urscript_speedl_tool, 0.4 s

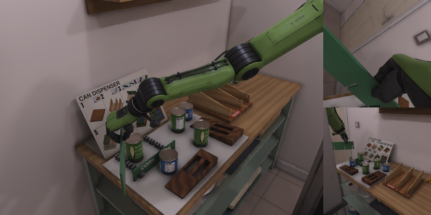R -147 497 629, -7 94 33, -99 -2 -15, 1, tips 14 38 124, 23 53 125, 5 53 124, -10 38 59. Base. Camera 1541, -1 52 86, 100 2 0

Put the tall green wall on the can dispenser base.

speedl(in_tool([-0.003, 0.001, 0.002, 0.00, 0.00, 0.00]), a=5)
rq_move(255)
set_thumb([0.000, 0.000, 0.000])
set_index([0.000, 0.000, 0.000])
set_middle([0.000, 0.000, 0.000])
set_ring([0.000, 0.000, 0.000])
set_base([0.000, 0.000, -0.145])
